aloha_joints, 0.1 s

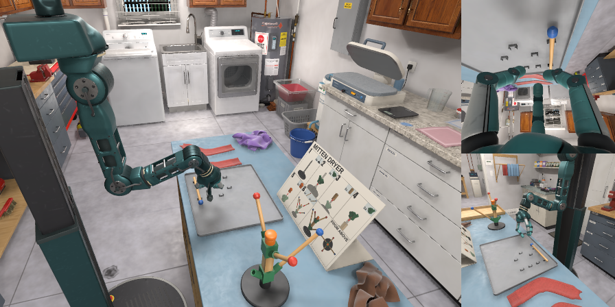R joints 23 -3 117 13 -81 -135, 423 -19 117, 23 59 -78, -62 70 35, 30, tips 0 -34 153, 16 9 152, -15 9 153. Torso joints 806. Base. Camera 7 -872 834, 45 73 -52, 85 -52 1
[0.402, -0.060, 2.045, 0.227, -1.419, -2.353, 0.20, 0.000, -0.034, 0.153, 0.016, 0.009, 0.152, -0.015, 0.009, 0.153, 0.806, 0.000, 0.000, 0.000]

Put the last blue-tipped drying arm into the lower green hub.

[0.288, -0.066, 2.059, 0.131, -1.402, -2.405, 0.20, 0.000, -0.033, 0.153, 0.016, 0.009, 0.153, -0.015, 0.009, 0.153, 0.806, 0.000, 0.000, 0.000]
